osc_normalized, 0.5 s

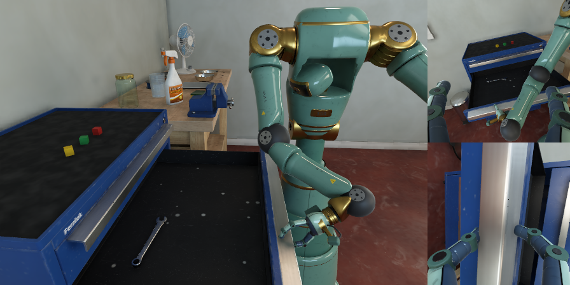R 409 -127 65, 24 -84 -48, 13 -47 87, 25, tips 0 -18 96, 0 19 97. L 376 121 419, -13 -98 -16, -96 16 -23, 83, tips 0 50 96, 0 -49 97. Camera 859 -224 496, -91 -12 -41, -12 99 -2

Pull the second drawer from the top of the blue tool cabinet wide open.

[0.001, 0.224, 0.078, 0.087, 0.032, 0.213, -0.50, 0.000, -0.137, -0.001, 0.000, 0.106, 0.001, -0.002, 0.004, 0.000, 0.000, 0.000, 0.000, -1.00, 0.000, 0.000, 0.000, 0.000, 0.000, 0.000]
